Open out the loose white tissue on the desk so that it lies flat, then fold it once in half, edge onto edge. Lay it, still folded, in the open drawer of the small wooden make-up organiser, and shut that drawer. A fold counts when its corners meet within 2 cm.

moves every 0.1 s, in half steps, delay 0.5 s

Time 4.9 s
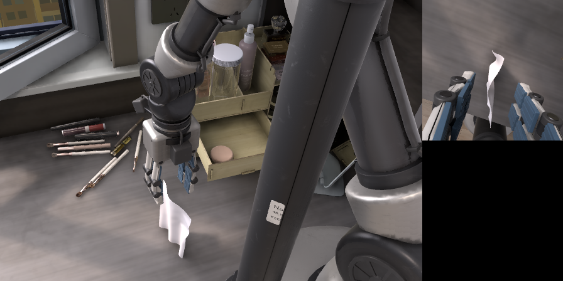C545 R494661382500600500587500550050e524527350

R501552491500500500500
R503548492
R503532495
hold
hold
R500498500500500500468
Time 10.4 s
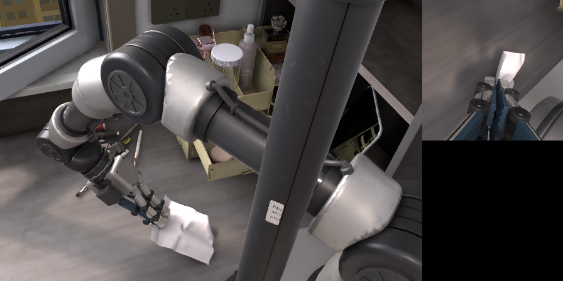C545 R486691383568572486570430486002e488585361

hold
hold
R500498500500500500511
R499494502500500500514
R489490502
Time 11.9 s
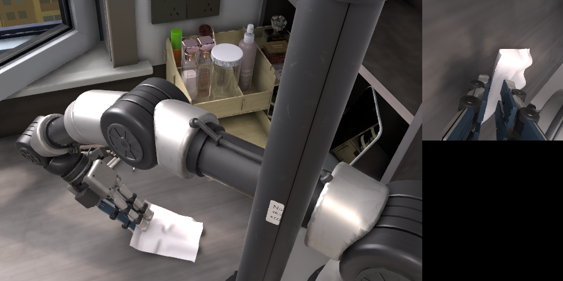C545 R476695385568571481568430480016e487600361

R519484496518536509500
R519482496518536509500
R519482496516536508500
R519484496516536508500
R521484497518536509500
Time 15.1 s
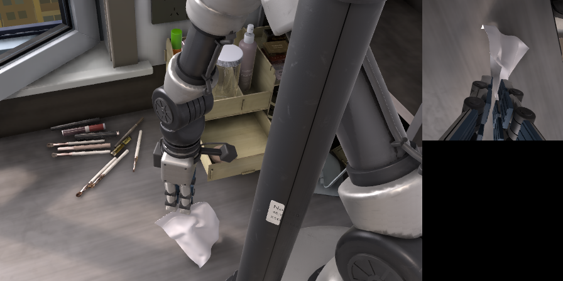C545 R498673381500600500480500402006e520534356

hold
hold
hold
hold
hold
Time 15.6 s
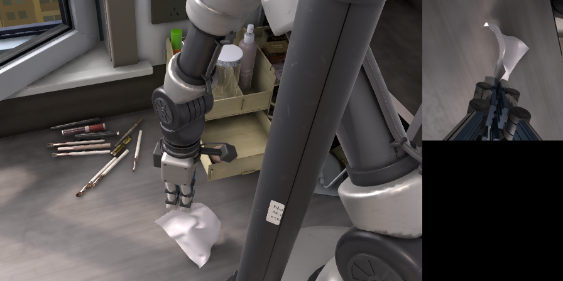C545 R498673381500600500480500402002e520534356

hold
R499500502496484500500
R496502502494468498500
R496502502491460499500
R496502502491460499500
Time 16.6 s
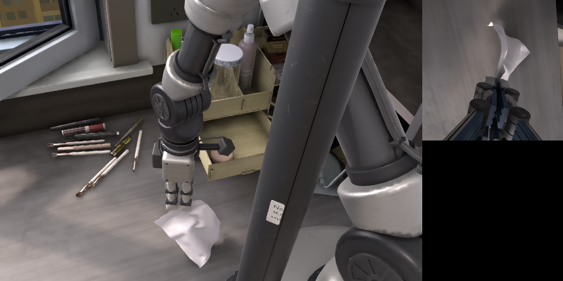C545 R497673381501600497497497400001e520535357

R496504502492458497500
R493506503492460495500
R492508502491462492500
R489510502490462489500
R488512500489462488500
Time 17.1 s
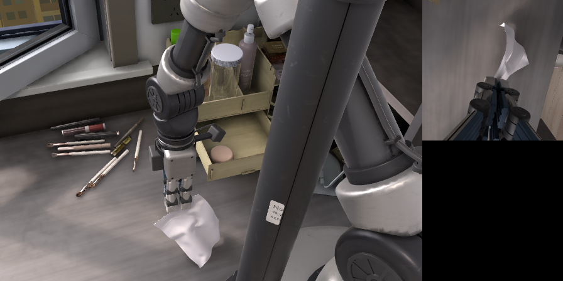C545 R497674381504599490530490405001e519537359

R490512501489462488500
R489512502491462487500
R490512501491462487500
R490510501490462489500
R490510501489462488500
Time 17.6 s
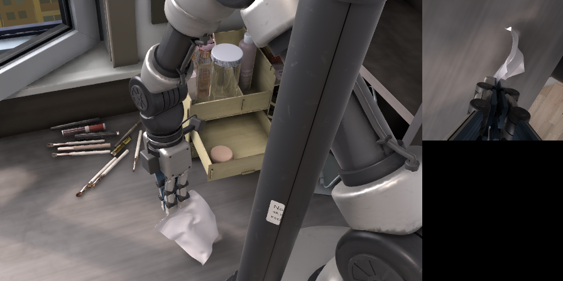C545 R495675382513598485559480422001e515541361

R491512504490464486500
R486516503491466485500
R486522503490468482500
R480530502488474474500
R476536504490480467500
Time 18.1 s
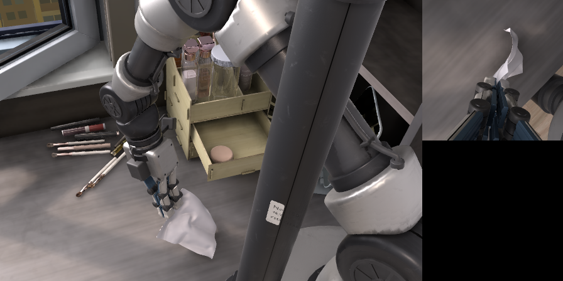C545 R492678382528594484578467447001e507549362

R473540504491484466500
R476544504491484466500
R473556504492488469500
R471568505495494475500
R476566504496498483500
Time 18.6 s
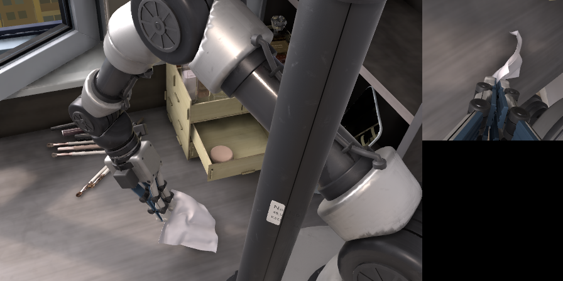C545 R489682383547587486583451473001e498561361

R485554502499500490500
R492532502
hold
R499502502
hold
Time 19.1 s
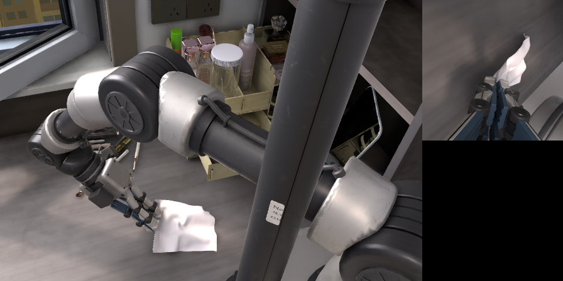C545 R482694384570570486569429486001e487593360

hold
R500496500
R501492498498500499519
R500492500
hold
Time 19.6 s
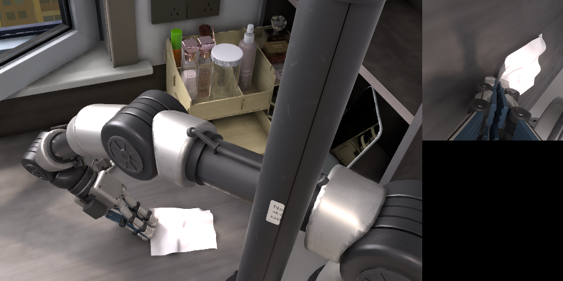C545 R480702384573567486566426487001e487607359

hold
hold
hold
R500500500502500501510
R497496501
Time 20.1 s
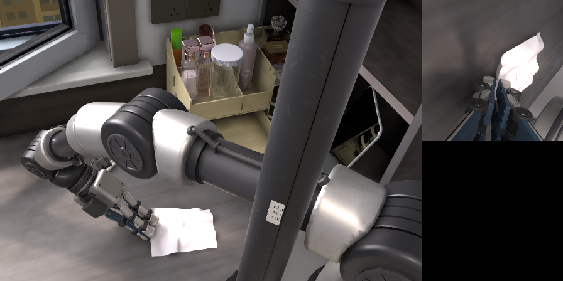C545 R480700384573567485565426487008e487606359

R492490502500500500511
R483486504499500502500
R479480503501500503500
R476476504501500506500
R475474505501500506500
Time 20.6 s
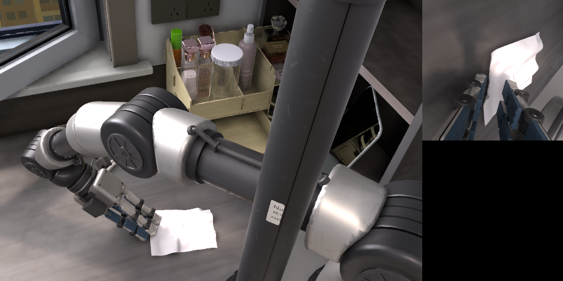C545 R480700384573567486565426487026e487605359

R482484505
hold
hold
hold
R504482500502496511500
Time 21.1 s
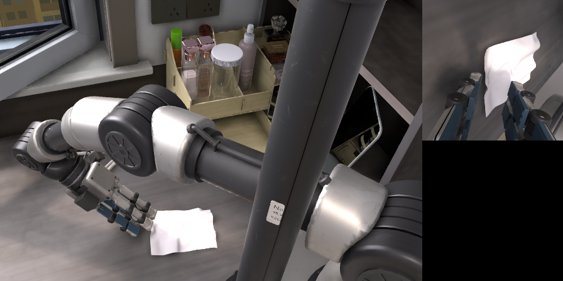C545 R476696385571569486567427486034e486604359

R508462498505492522500
R517448496504488531500
R526456493502486534503
R533464493501486536500
R540468490501486536503
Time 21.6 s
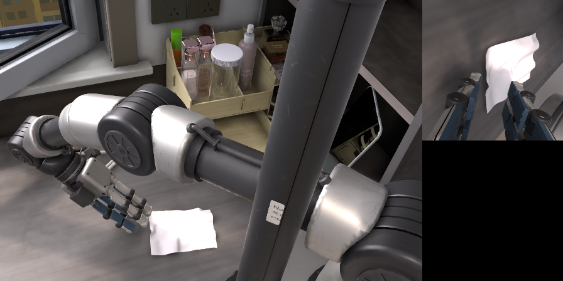C545 R474694386571569486568428486034e486603359

R542472486500486533500
R542474486500486533500
R542474486499488535500
R542472486499488535504
R542472486500486533500
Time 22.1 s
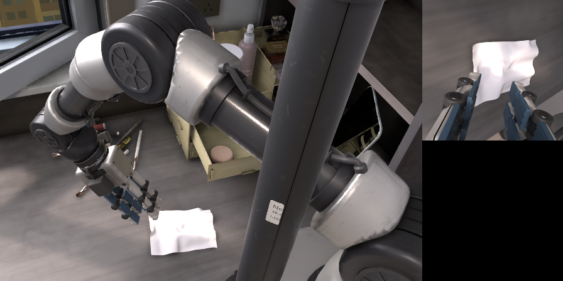C545 R480685384550586495586450493038e491570358

R542474486498486532500
R539476487498486532500
R537478490499488531500
R525484495500492519500
hold
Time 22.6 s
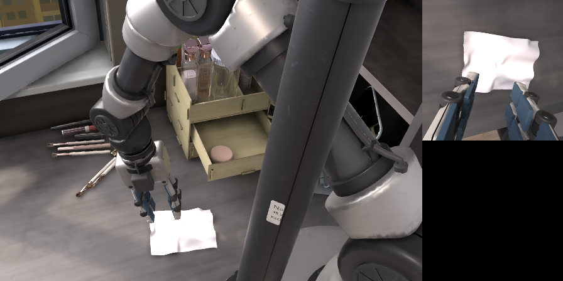C545 R490678381522597499597478504043e505546356

hold
hold
hold
hold
R500510500e500510500
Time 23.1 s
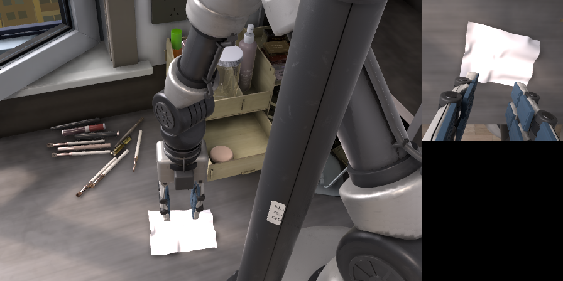C545 R499673379500600500599500514043e520533355

R500524500e500524500
R500542500e499542502
R500554500e497552505
R500558500e497554505
R500552500e499550502
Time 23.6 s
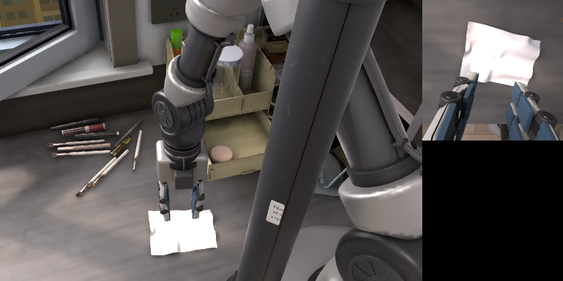C545 R498673379500600500599500514043e520533355

R500548500e500546500
R500544500e501544498
R500542500e501544498
R500532500e507536493
R500518500e507522493
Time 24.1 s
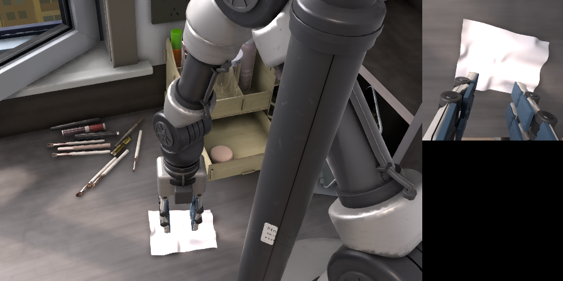C545 R498685379500600500599500514043e519543356

hold
hold
hold
hold
hold
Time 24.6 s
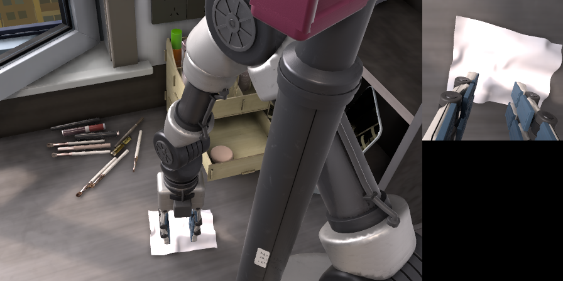C545 R498694379500600500599500514043e520554356

R499522497
R500542496
R500550496
R498538499
R500520500
hold
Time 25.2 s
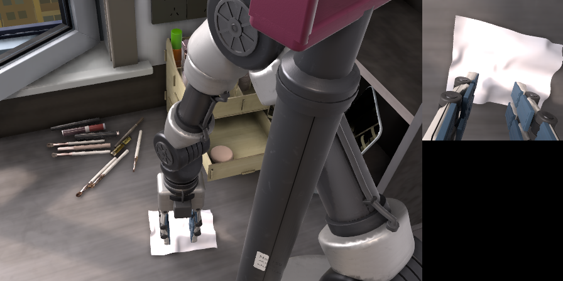C545 R498694379500600500599500514043e520555355

R500514500
hold
hold
R500510500
R500506500500500500510
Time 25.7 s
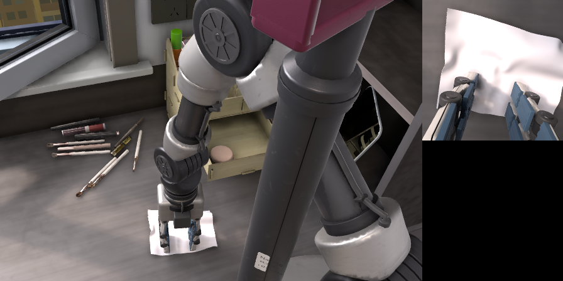C545 R498702378500600500599500514043e516560359

hold
hold
hold
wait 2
R501504498500500500510
R501506498
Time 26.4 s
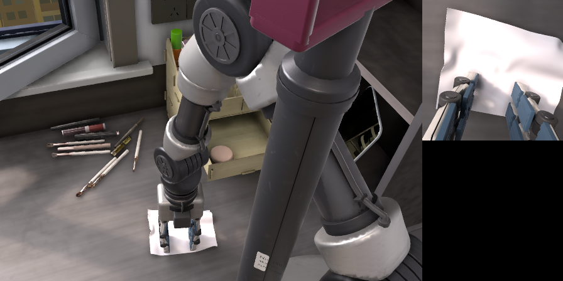C545 R498702378500600500599500514045e516560359

R501506498500500500518
R500506500
R500506500500500500515
R500506500
R501508498
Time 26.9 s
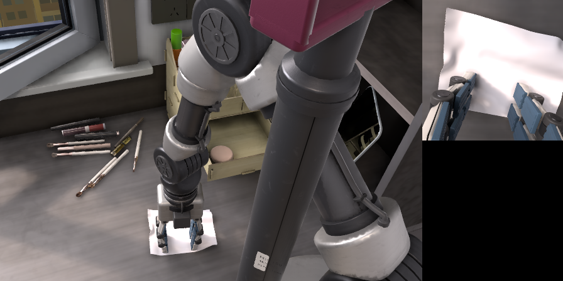C545 R498702378500600500599500514055e516560359

hold
R502502501
R502484501
R502466501500502500494
R502462504500514500500
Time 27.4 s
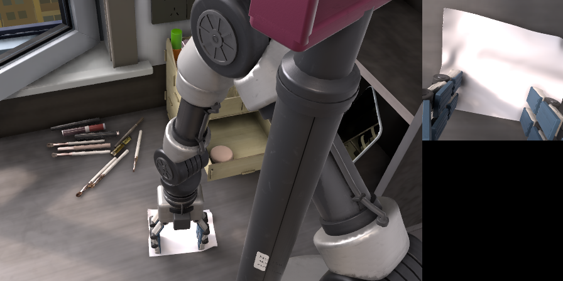C545 R498703378500600500599500514083e516561359

R504474505500528500491
R503486507498538499500
R503490507500542500495
R505490508500542500500
R505492508500542500493
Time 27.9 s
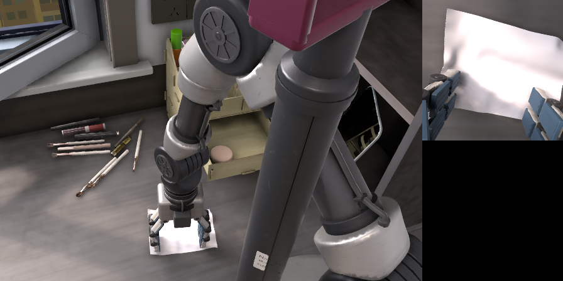C545 R498700378500600500599500513084e517559358

R505492508500542500500
R505492508500542500493
R505492508500542500500
R505492508500542500493
R505492508500542500500
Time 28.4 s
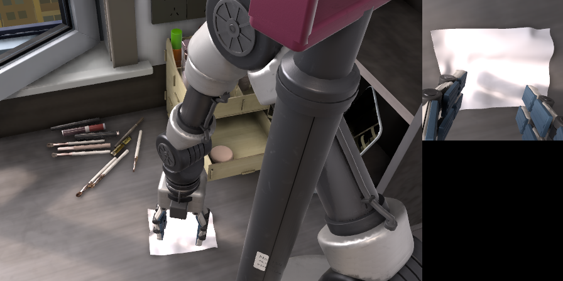C545 R499696380500600500599500483070e520556356

R506490509500540500494
R506490509500540500500
R505492508500542500494
R505492508500542500500
R505492508500542500493
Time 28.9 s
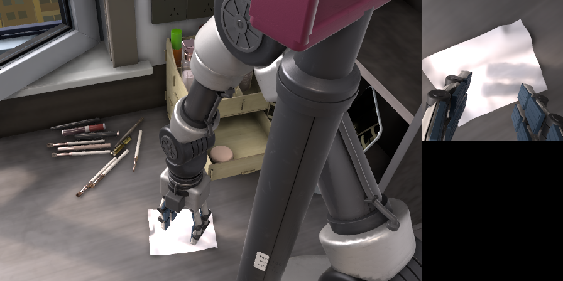C545 R500694382500600500586500449056e522555356

R505492508500542500500
R505492508500542500493
R504492509500540500500
R504492509500540500493
R505492508500542500500
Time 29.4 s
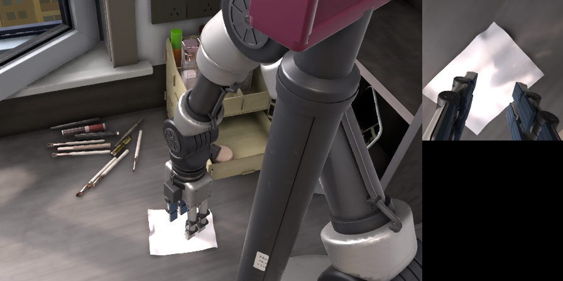C545 R502692384500600500563500422045e524553356

R505492508500540500500
R504494505500526500500
hold
hold
hold
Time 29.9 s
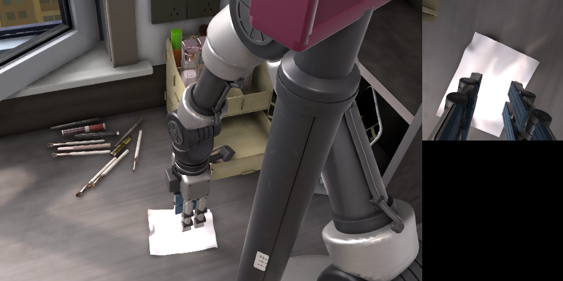C545 R503690386500600500532500405032e526552356

R509516501500500500493
R516532501500500500484
R522544502
R519544503
R515538502
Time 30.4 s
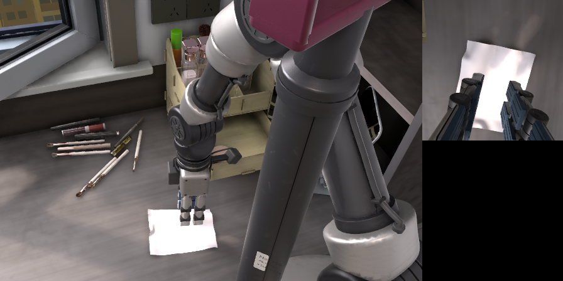C545 R503688387500600500513500401030e527552356

R509532501
R503528499
R500526500
R500518500
hold
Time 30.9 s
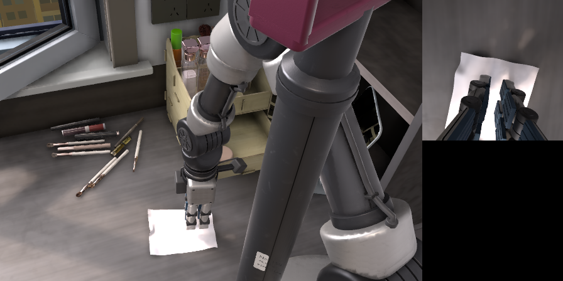C545 R507697387500600500513500401014e526556361

hold
R500504500
R500504500500500500512
hold
R500502500
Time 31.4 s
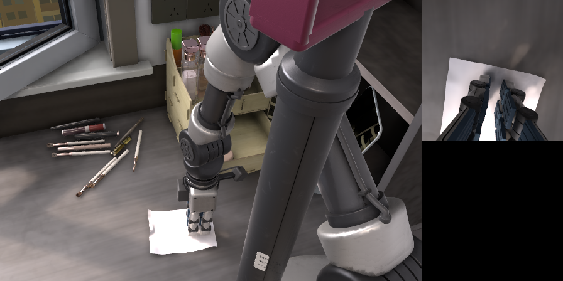C545 R508702387500600500513500401014e524560365

hold
R500504500500500500512
hold
hold
hold
R501502498500502500511
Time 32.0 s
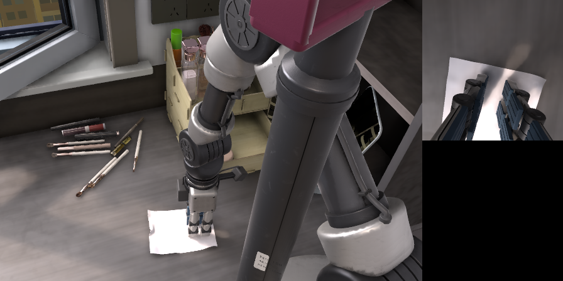C545 R508702387500600500513500401024e524560365

hold
R500504500
hold
R500504500498500499512
hold
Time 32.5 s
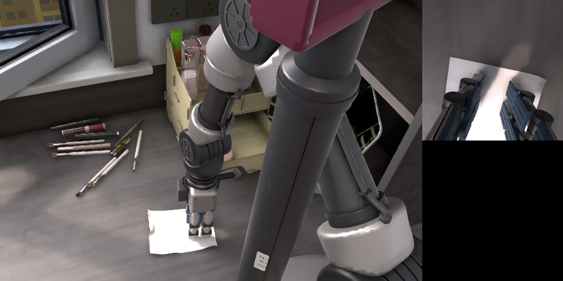C545 R508702387500600500513500401037e524560365

R500506500500500500521
R500506500
R500506500500500500517
R499506497
R500506500
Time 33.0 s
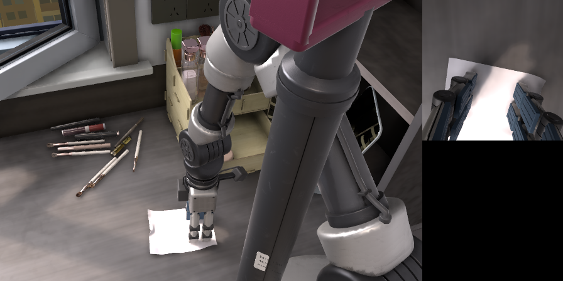C545 R508702387500600500513500401054e524560365

R500504500
R500500500
R498486499
R494468498500498500513
R486458496
